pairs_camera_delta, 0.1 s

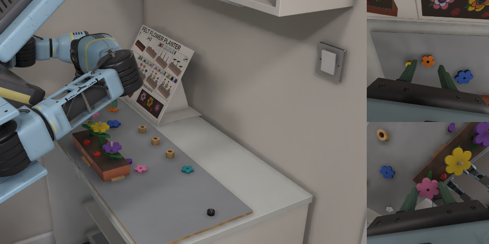R -300 -33 1531, -1 90 44, 1 44 -90, 51. L -271 -81 1827, -1 90 44, 34 42 -84, 54. Base. Camera 784, 1 -90 -44

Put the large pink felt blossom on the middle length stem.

R: position x=+0 y=+3 z=+1 grip=-5 | base forward=+0 left=+0 turn_left=+0.0
